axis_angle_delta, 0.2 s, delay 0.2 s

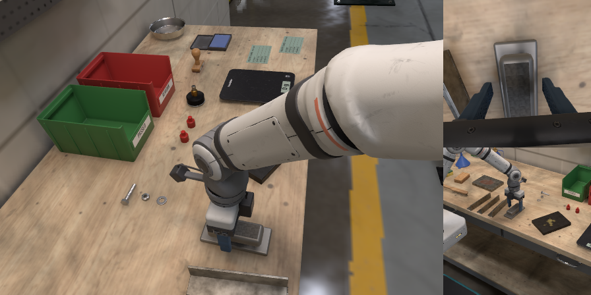R 344 430 34, 0 0 -100, 100 -3 0, 70. Camera 41 330 590, 66 22 -71, 24 -97 -8

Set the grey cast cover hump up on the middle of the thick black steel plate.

position: 0.0 -0.1 -0.8; rotation: -0.41 -0.84 -0.35 0.1
